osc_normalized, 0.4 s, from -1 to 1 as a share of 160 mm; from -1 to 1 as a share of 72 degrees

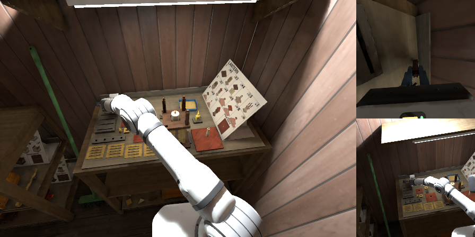R 815 446 62, 81 3 -58, 58 3 81, 16. Head -6 46. Camera 4 142 722, 69 -7 -72, -10 -100 0

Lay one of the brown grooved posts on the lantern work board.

[0.000, 0.000, 0.000, 0.000, 0.000, 0.000, 0.52, 0.000, 0.000]
